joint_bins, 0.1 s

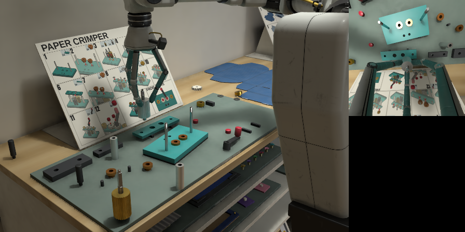R joints 99 39 -90 108 93 -92 11, 588 -125 111, 1 -1 -100, 53 85 0, 29, tips 0 -20 199, 19 11 199, -18 11 200. Torso joints 303. Base. Camera -145 506 485, 64 -66 -40, -72 -69 -1

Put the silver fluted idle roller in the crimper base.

130 137 131 145 131 127 128 21 128 128 128 128 128 128 128 128 128 128 128 128 128
